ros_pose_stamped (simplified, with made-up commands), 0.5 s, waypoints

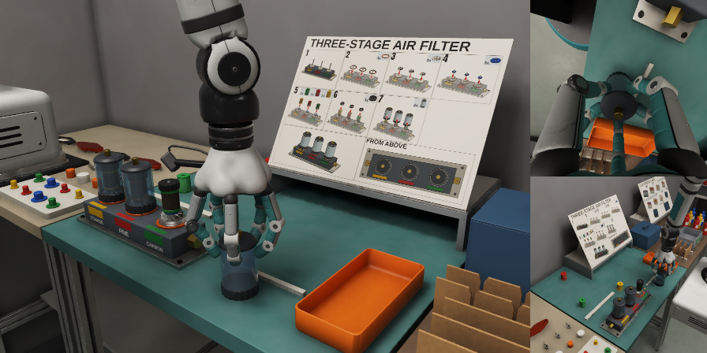R 349 -197 76, 0 0 -100, 83 -56 0, 48, tips 0 -31 146, 30 -9 146, 18 26 146, -19 26 146, -30 -10 146. Base. Camera -79 -615 391, 72 61 -33, 64 -77 -3
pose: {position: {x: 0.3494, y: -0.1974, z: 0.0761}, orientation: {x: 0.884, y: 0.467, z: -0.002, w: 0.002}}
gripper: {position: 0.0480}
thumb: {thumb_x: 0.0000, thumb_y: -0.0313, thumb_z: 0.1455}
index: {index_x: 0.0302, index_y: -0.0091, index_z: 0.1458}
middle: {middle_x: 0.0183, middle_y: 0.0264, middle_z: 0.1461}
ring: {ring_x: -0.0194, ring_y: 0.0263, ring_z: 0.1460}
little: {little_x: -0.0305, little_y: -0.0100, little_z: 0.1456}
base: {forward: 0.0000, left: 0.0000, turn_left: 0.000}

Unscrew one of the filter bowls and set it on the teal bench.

pose: {position: {x: 0.3509, y: -0.1967, z: 0.0755}, orientation: {x: 0.884, y: 0.467, z: -0.002, w: 0.002}}
gripper: {position: 0.0336}
thumb: {thumb_x: 0.0000, thumb_y: -0.0166, thumb_z: 0.1388}
index: {index_x: 0.0101, index_y: -0.0025, index_z: 0.1359}
middle: {middle_x: 0.0047, middle_y: 0.0089, middle_z: 0.1361}
ring: {ring_x: -0.0058, ring_y: 0.0082, ring_z: 0.1362}
little: {little_x: -0.0103, little_y: -0.0014, little_z: 0.1356}
base: {forward: 0.0002, left: -0.0001, turn_left: 0.001}
